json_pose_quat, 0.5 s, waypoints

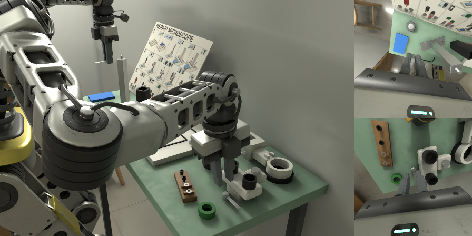R 392 -369 63, 14 1 -99, 99 8 14, 18. L 303 275 163, 1 0 -100, 14 -99 0, 13. Base. Camera 78 -847 484, 36 82 -44, 92 -40 -1
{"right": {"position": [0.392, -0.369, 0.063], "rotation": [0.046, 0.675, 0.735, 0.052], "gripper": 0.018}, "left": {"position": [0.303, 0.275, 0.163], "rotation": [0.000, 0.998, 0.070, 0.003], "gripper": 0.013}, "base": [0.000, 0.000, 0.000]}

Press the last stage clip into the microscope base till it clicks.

{"right": {"position": [0.395, -0.368, 0.041], "rotation": [0.047, 0.675, 0.735, 0.049]}, "left": {"position": [0.312, 0.232, 0.236], "rotation": [-0.001, 0.998, 0.062, 0.001], "gripper": 0.000}}
